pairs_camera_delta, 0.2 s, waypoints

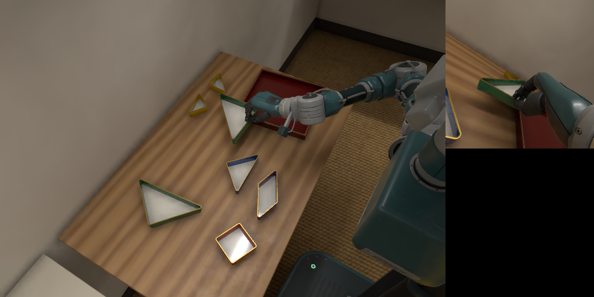R 91 -97 1075, -33 36 87, -74 -67 -1, 0, tips 15 42 123, 24 52 126, 6 54 125, -10 43 56, -22 42 51. Camera 908, -3 -59 -81

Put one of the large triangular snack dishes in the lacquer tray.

position x=+17 y=-10 z=+6 rotation rx=-0.3 ry=-4.1 rz=-4.4 thumb thumb_x=+9 thumb_y=+36 thumb_z=-21 index index_x=-7 index_y=-23 index_z=-12 middle middle_x=-1 middle_y=-24 middle_z=-17 ring ring_x=+0 ring_y=+0 ring_z=+0 little little_x=+1 little_y=-1 little_z=+1
